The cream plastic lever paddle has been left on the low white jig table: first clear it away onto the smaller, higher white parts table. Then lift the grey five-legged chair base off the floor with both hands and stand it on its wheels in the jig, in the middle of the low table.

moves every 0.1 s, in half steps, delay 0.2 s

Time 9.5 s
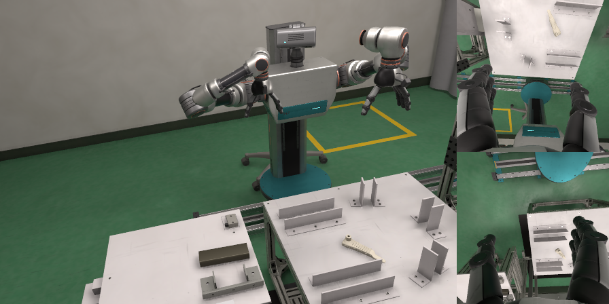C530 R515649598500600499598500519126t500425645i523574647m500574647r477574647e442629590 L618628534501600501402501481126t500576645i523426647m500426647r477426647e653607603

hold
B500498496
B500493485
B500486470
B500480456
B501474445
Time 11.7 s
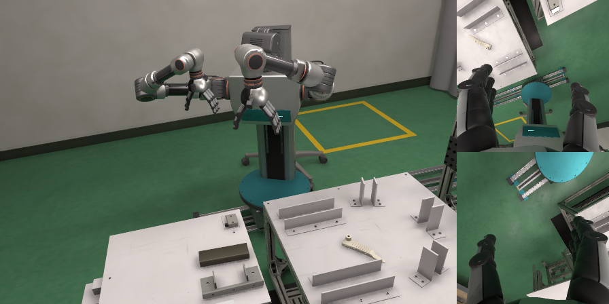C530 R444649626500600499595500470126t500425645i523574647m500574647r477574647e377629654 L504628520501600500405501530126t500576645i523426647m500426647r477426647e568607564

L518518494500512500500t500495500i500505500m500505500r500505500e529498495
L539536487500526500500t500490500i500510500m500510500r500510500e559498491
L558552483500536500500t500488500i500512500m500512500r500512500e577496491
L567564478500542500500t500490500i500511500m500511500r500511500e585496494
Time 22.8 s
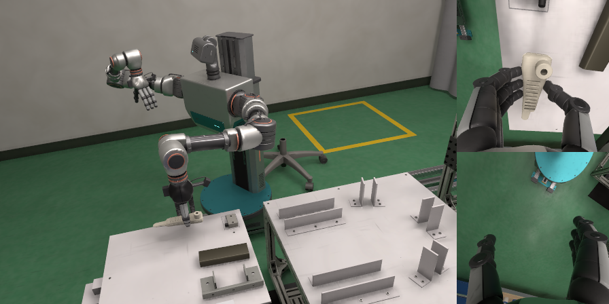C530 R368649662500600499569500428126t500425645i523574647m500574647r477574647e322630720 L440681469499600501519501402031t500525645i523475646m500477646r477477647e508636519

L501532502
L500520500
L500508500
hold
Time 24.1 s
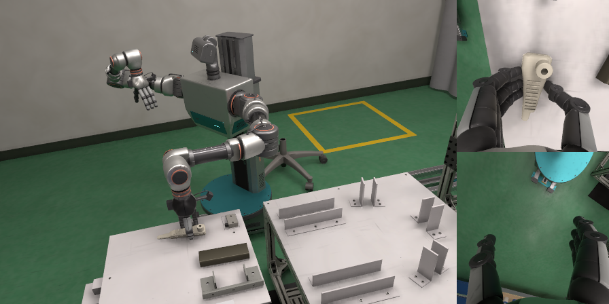C530 R368649663499600499569500428126t500425645i523574647m500574647r477574647e322629720 L440693469499600500519501402034t500527645i523474647m500476646r477475647e509642519

Lt500506500i500493500m500493500r500493500
Lt500511500i500489500m500490500r500488500
Lt500512499i500488500m500490500r500487500
Lt500511499i500489500m500492500r500489500
Lt500503500i500492500m500494500r500492500
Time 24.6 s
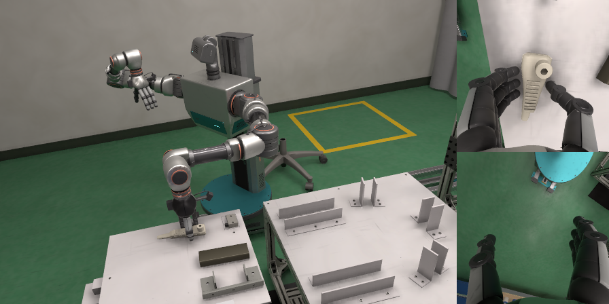C530 R368649663499600499569500428126t500425645i523574647m500574647r477574647e322629720 L440693469499600500519500402046t500533645i523467646m500469646r477468646e509642519

Lt500499500m500495500
hold
Li500499501m500498501r500499501
Li500501501r500501501
Li500502501m500500501r500502501
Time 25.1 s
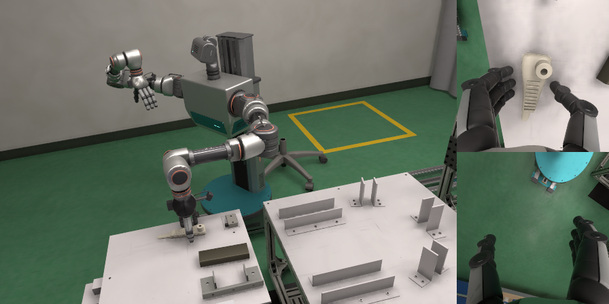C530 R368649663499600499569500428126t500425645i523574647m500574647r477574647e322629720 L440693469499600501519501402058t500538645i523459646m500462646r477460646e509642519

L500502500t500499500i500502500r500502500
Li500503500m500501500r500503500
Li500503500r500504500
Li500503500m500501500r500504500
L502498499i500503500m500502500
L502480499i500503500r500503500e497484500
L498456501500502500500
L499432511501508502500r500501500
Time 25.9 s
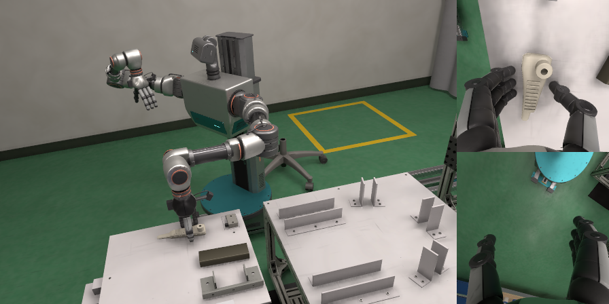C530 R368649662500600500569500428126t500425645i523574647m500574647r477574647e322630720 L440692469499600501519501402056t500537645i523463647m500464647r477465647e509642519

L502420522500514503500r500499500
L508426542500522503500r500499500
L511440565501528504500
L512464583501532504500e553488509
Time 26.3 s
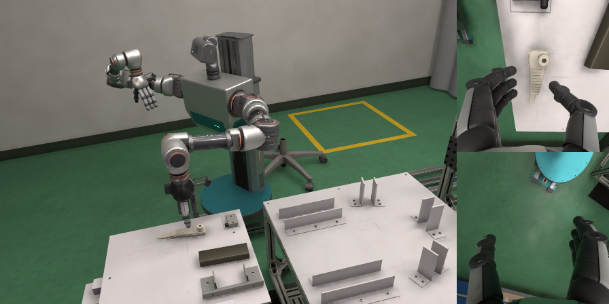C530 R368649663500600500569500428126t500425645i523574647m500574647r477574647e322629720 L440677473498600500511501401055t500537645i523464647m500465647r477465647e510636520

L513484594502534503500
L514496599504534505500
L513502597504534505500
L514504599504534505500
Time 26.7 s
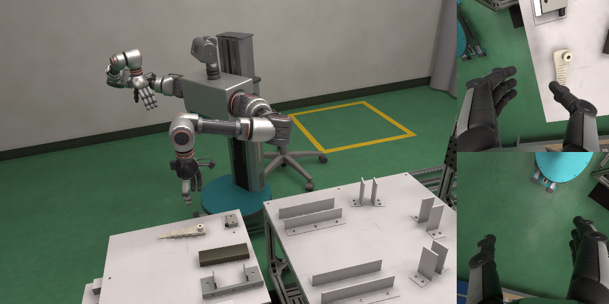C530 R368649663500600499569500428126t500425645i523574647m500574647r477574647e322629720 L443670492495600501487500401055t500537645i523464647m500465647r477465647e521634522

L514502599504534505500
L513502591504530502500
L511502578504526502500
L507500563504522502500
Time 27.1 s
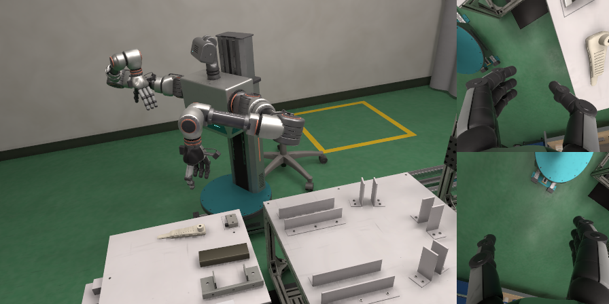C530 R368649663500600499569500428126t500425645i523574647m500574647r477574647e322629720 L446671513492600503462500407055t500537645i523464647m500465647r477465647e531636524

L506500546504518502500e512494506
L503502526
hold
hold
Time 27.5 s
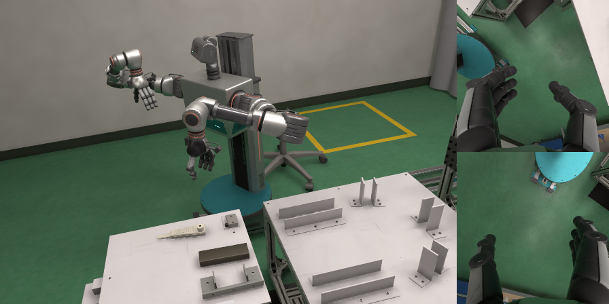C530 R368649663500600500569500428126t500425645i523574647m500574647r477574647e322630720 L448671525491599506449500414055t500537645i523464647m500465647r477465647e535636525

hold
L502500499
B499502497
B496503492
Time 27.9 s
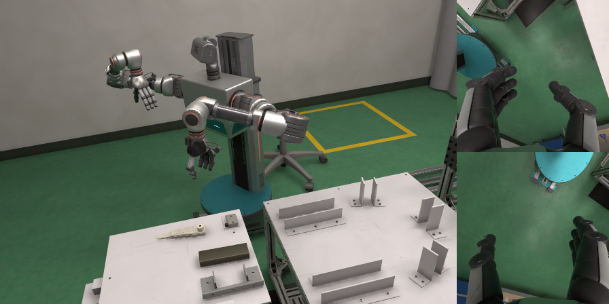C530 R368649663500600499569500428126t500425645i523574647m500574647r477574647e322630720 L448671526491599506449501414055t500537645i523464647m500465647r477465647e535636525

B493504485
B491506479
B487507473
L500500500 B484509468
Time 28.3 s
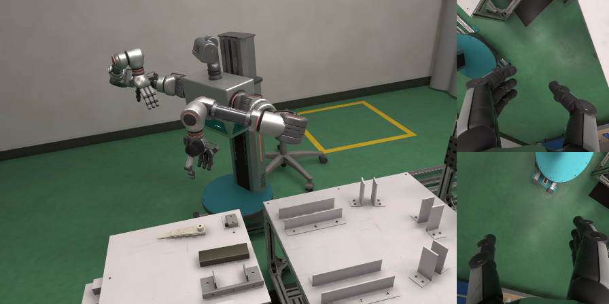C530 R370649666500600499567500426126t500425645i523574647m500574647r477574647e325630723 L446671527492599507446501416055t500537645i523464647m500465647r477465647e534636524

B481511462
B477512457
R500500500 B473513451
B469514446
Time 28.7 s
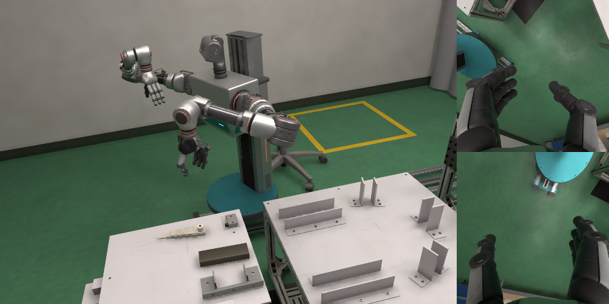C530 R378649679499600500559500419126t500425645i523574647m500574647r477574647e339630739 L439671532492599508437501422055t500537645i523464647m500465647r477465647e527636520

B465514442
B460513438
B456513434
B451512431
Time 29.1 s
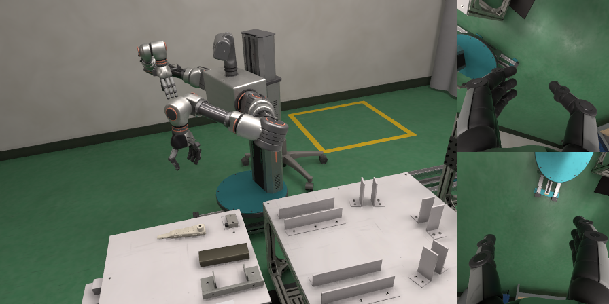C530 R396649699499600500544500410126t500425645i523574647m500574647r477574647e366630764 L431671544494599509425501434055t500537645i523465647m500465647r477465647e516636518

B447510427
B443508424
B439504422
B436501420
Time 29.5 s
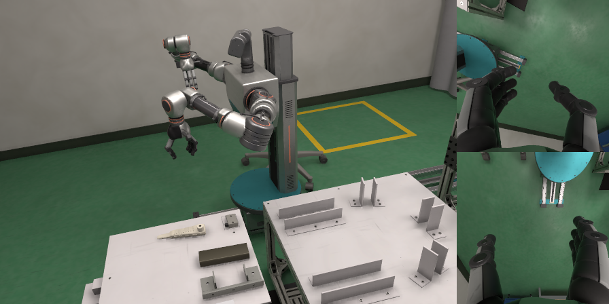C530 R426649725499600500523500403126t500425645i523574647m500574647r477574647e409630793 L426671566496599510412501452055t500537645i523464647m500465647r477465647e503636521

B434497418
B433492417
B433488417
B434484416
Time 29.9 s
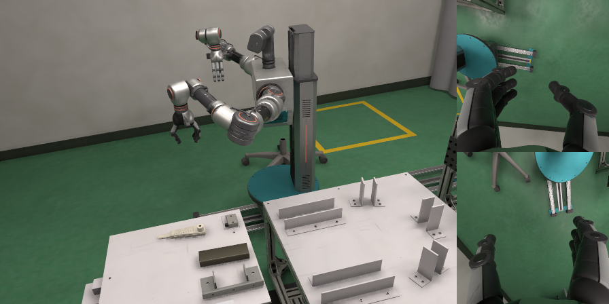C530 R468649752499600500499500400126t500425645i523574647m500574647r477574647e468630821 L429671598499599511403502475055t500537645i523464647m500465647r477465647e492636534

B435480416
B437476417
B440472418
L500500500501500502500 B444469419
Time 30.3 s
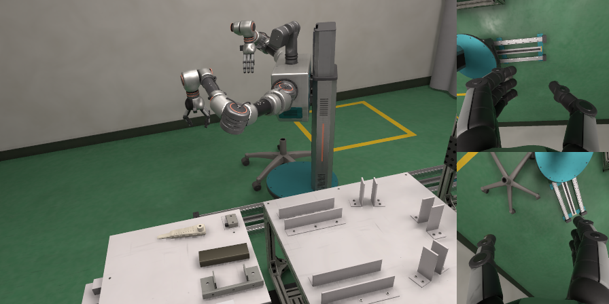C530 R517649776499600500473500404126t500425645i523574647m500574647r477574647e535630842 L440671637502599511400501501055t500537645i523464647m500465647r477465647e485636558

B448467421
B453466424
B458466427
B463466430
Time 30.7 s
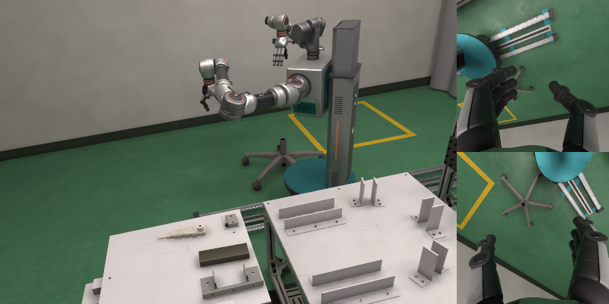C530 R568649793499600500450500413126t500425645i523574647m500574647r477574647e602630852 L459671678504599510403501525055t500537645i523464647m500465647r477465647e483636590

B467466433
B472467437
B476469442
B480472446
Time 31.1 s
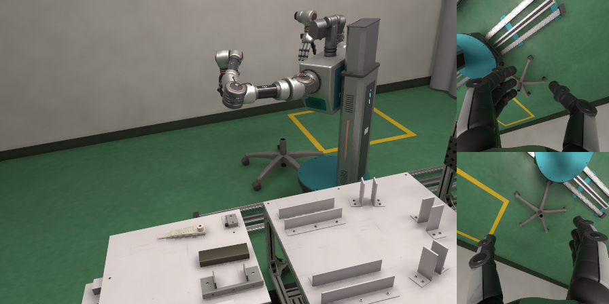C530 R611649803499600500433500426126t500425645i523574647m500574647r477574647e658630853 L480671714506599509411501545055t500537645i523464647m500465647r477465647e485636622

B484475451
B486478456
B489480461
B492483467
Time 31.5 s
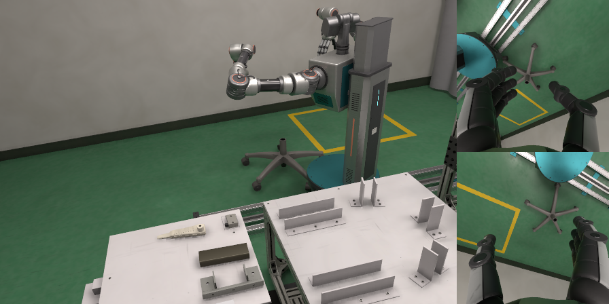C530 R642649807499600500422500438126t500425645i523574647m500574647r477574647e699630848 L498671740507599508419501559055t500537645i523464647m500465647r477465647e489636650

B494486472
B496489478
B497493484
B498496491
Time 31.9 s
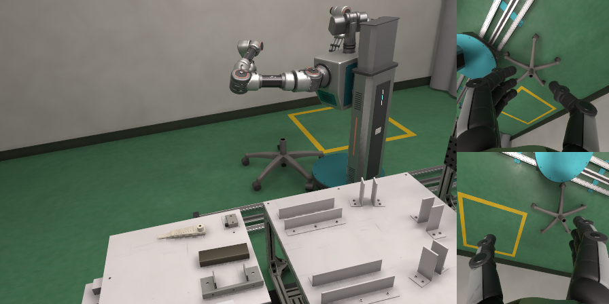C530 R660649808499600501416500446126t500425645i523574647m500574647r477574647e722630842 L510671756508599508425501567055t500537645i523464647m500465647r477465647e493636668

hold
hold
hold
hold
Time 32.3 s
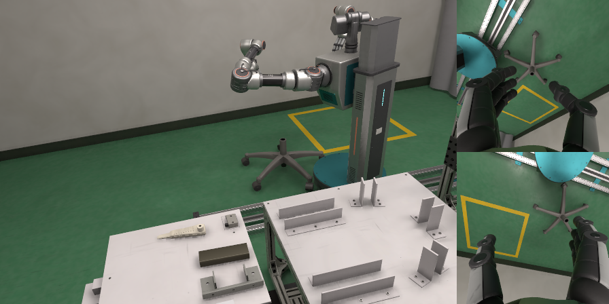C530 R664649808499600501415500448126t500425645i523574647m500574647r477574647e729630840 L513671759508599508427501568055t500537645i523464647m500465647r477465647e494636673

hold
R500504500 L500504500
R500512500e500512500 L500512500e500512500
R500524500e500526500 L500524500e500526500
R500536500e500538500 L500536500e500538500
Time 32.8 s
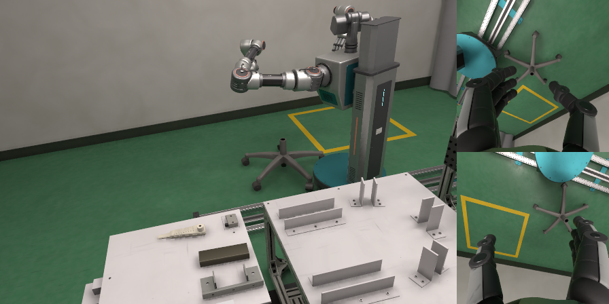C530 R663649808500600501415500448126t500425645i523574647m500574647r477574647e729630840 L513671759508599508427501568055t500537645i523464647m500465647r477465647e494636673

R500546500e500544500 L500546500e500544500
R500552500e503548500 L500552500e499546498
R500548500e503544500 L500548500e499542498
R500538500e500538500 L500538500e500536500
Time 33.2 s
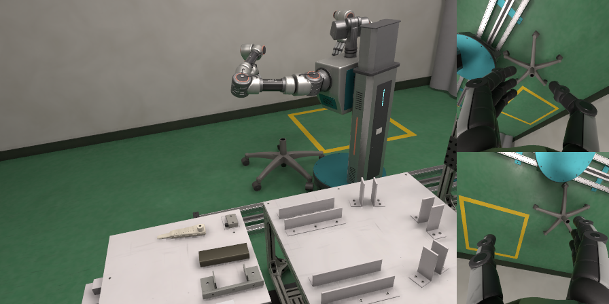C530 R663657808500600501415500448126t500425645i523574647m500574647r477574647e729637840 L513679759508599508427501568055t500537645i523464647m500465647r477465647e494643673

R500536500e500538500 L500536500e500538500
R500538500e500540500 L500538500e500540500
R500542500e502542499 L500544500e500542500
R500542500e500542500 L500542500e500544500
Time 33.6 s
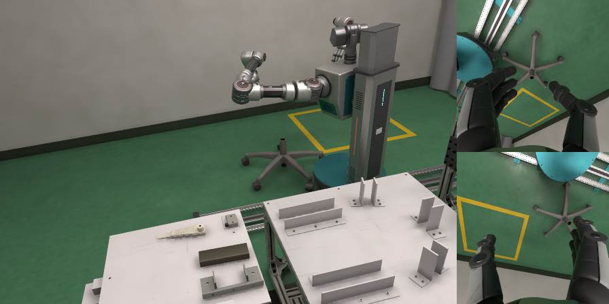C530 R663667808500600501415500448126t500425645i523574647m500574647r477574647e729647840 L513688759508599508427501568055t500537645i523464647m500465647r477465647e494652673

R500542500e500542500 L500542500e500542500
R500540500e500542500 L500540500e500540500
R500542500e500542500 L500542500e500542500
R500542500e500542500 L500542500e500542500
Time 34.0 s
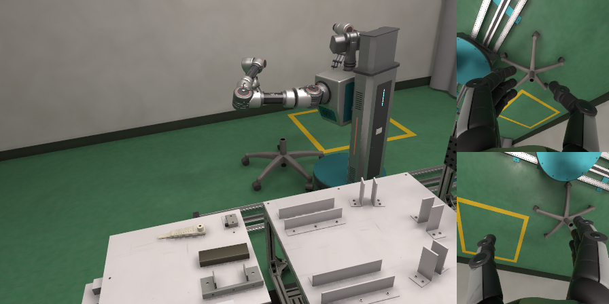C530 R663676808500600501415500448126t500425645i523574647m500574647r477574647e729656840 L513698759508599508427501568055t500537645i523464647m500465647r477465647e494662673

R500536500e498538501 L500536500e500540500
R500524500e497530500 L500522500e500532503
R500510500 L500510500
hold
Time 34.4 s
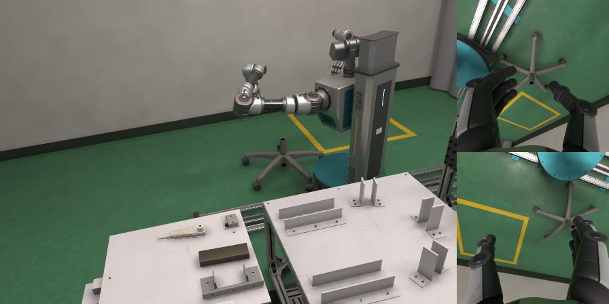C530 R663685808500600501415500448126t500425645i523574647m500574647r477574647e729665840 L513707759508599508427501568055t500537645i523464647m500465647r477465647e494671673

L500500500
hold
hold
R485524504500494500500t500502500i500498500m500498500r500498500e503496498 L505520506t500502500i500498500m500498500r500497500
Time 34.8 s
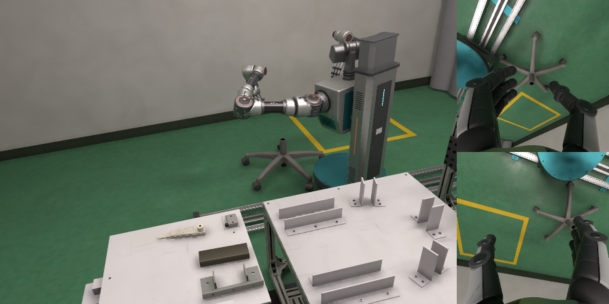C530 R663686808500600501415500448126t500425645i523574647m500574647r477574647e729667840 L513708759508599508427501568055t500537645i523464647m500465647r477465647e494673673

R468550508501486502500t500507500i500492500m500492500r500492500e503496498 L510542513t500508500i500493500m500492500r500492500
R456570512501482502500t500512500i500488500m500488500r500488500e500496500 L514560517
R450584514500478503500t500511500i500489500m500489500r500489500e494492499 L517568522t500506500i500494500
R446590515501476504500t500509499i500489499m500489499r500489499e484500505 L520576522m500498500
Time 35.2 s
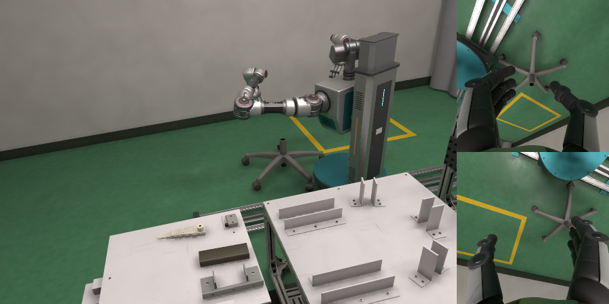C530 R659694809499600501419500442122t500429646i523568647m500568647r477568647e729666840 L514714761508599508427501568062t500540645i523461647m500461647r477461647e494674674

R446592515501476504500t500507499i500489499m500489499r500489499e467520513 L520580522
R444590513501474504500t500506500i500489500m500489500r500489500 L521582524
R446590515501474504500t500506500i500488500m500488500r500488500 L521582524
R446590515501476504500t500507500i500494500m500494500r500494500 L520580522
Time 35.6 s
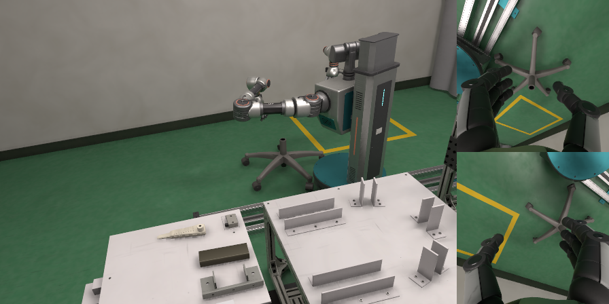C530 R647713813498600501430499428096t500440645i523554646m500554646r477554646e725667842 L518731766508599507427501568069t500544645i523457647m500457647r477457647e493678678

R443592515501476504500t500509500i500495500m500495500r500495500 L520580522
R443592515502474503500t500510500i500497500m500497500r500497500 L520580522
R444592513502474503500t500507500i500499500m500499500r500499500 L520580522e500524533
R443592512501476504500t500506500i500494500m500494500r500494500 L521580524
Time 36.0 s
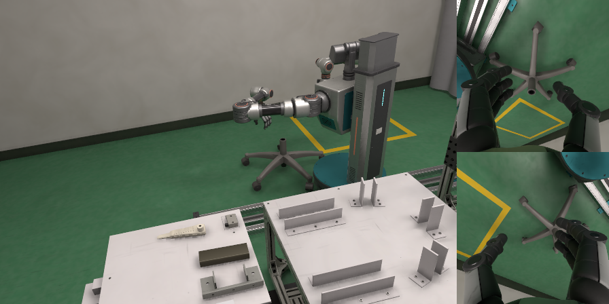C530 R634733816496600501445499416081t500447645i523546646m500546646r477546646e714677846 L523749771508599507427501568069t500544645i523457647m500457647r477457647e492685685

R443594512501476504500t500500499i500498500m500498500r500498500 L521580524
R443594512501476504500t500503500i500499500m500499500r500499500 L520582522
R443592512502476506500t500508500i500496500m500496500r500496500 L519582524
R444592513504476505500t500520498i500491499m500491499r500491499 L517582525
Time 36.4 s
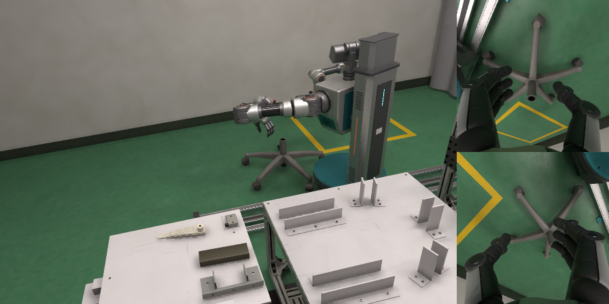C530 R622754819495600500462498408072t500452645i523542647m500542647r477542647e703688848 L528767776508599507427501568069t500544645i523457647m500457647r477457647e492692693

R444592513502474503500t500501500i500500501m500500501r500500501 L517580525
R447594514501474504500i500504500m500504500r500504500 L520580525
R453598511501476504500 L520580525e516538543
R458600508501476504500 L520580525
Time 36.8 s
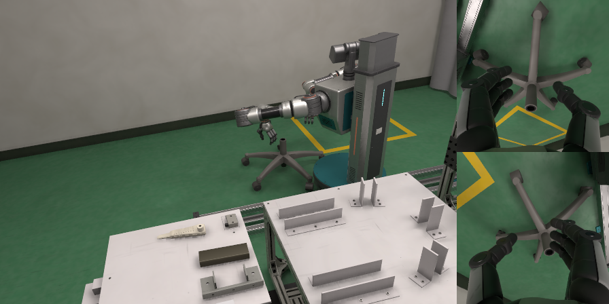C530 R609774821493600500480498402058t500462645i523538647m500538647r477538647e692699847 L532785782508599507427501568069t500544645i523457647m500457647r477457647e494701701

R459602507502476506500t500498500 L520578525
R462606504504476505500 L520580525
R468606502502476503500 L519578524
R476600499501476504500 L516572520
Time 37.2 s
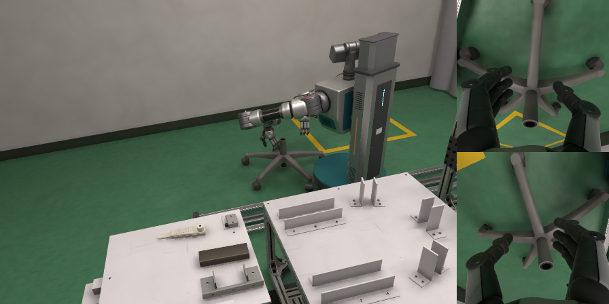C530 R600796823491600499498499400069t500456645i523543646m500543646r477543646e683711844 L537803787508599507427501568069t500544645i523457647m500457647r477457647e498710710

R480590498501478504500 L514562517
R486572498502484503500e477534480 L513550513
R490552497502488503500 L509538511
R495528497 L505520506
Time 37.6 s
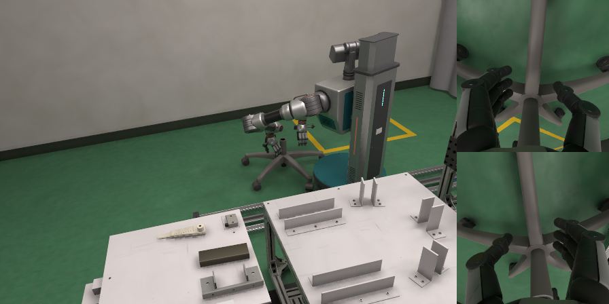C530 R595817823490599498515499401070t500456645i523543646m500543646r477543646e676723838 L540818791508599507427501568069t500544645i523457647m500457647r477457647e504720717

hold
hold
hold
R489520499 L505520506
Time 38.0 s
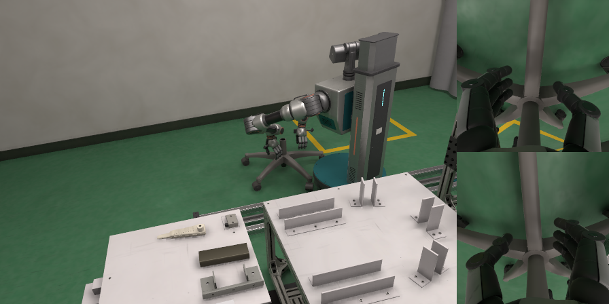C530 R594822823489599498519500402070t500456645i523543646m500543646r477543646e674726836 L541822793508599508427501568069t500544645i523457647m500457647r477457647e506723719

R480542498 L510542513
R476564496 L512566516
R479578496500500500500 L511580517e538540529
R483588498 L509590511e542544528
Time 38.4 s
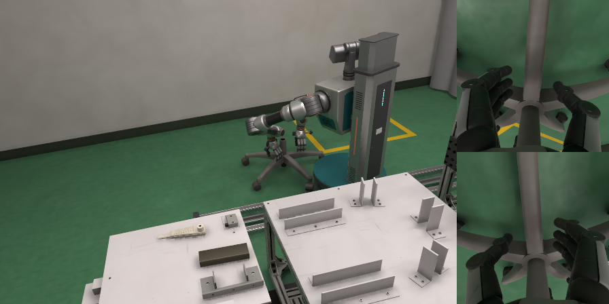C530 R591828822489599498519500402070t500456645i523543646m500543646r477543646e671729833 L543828794508599507427501568069t500544645i523457647m500457647r477457647e508726721

R489590499 L508590507
R492582496 L507580505
R493570498 L507568505
R494552499 L504552505
